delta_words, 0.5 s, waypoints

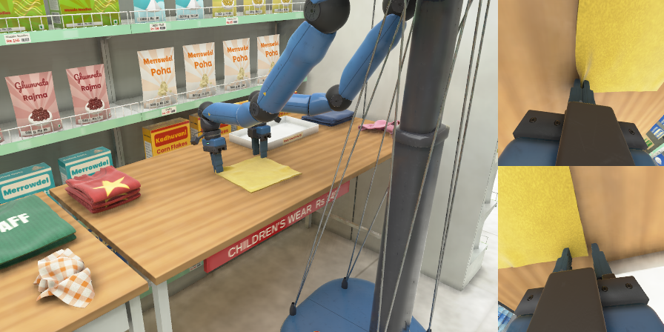R 37 631 1592, 3 100 -4, -60 5 80, 40. L -125 638 1451, 15 97 -19, 59 -24 -77, 4. Base. Camera 1454, -1 40 92, 100 1 0

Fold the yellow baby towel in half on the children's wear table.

R right 1 down 10 near 1 tipaway 0 close 5 L down 1 close 2 B500500500
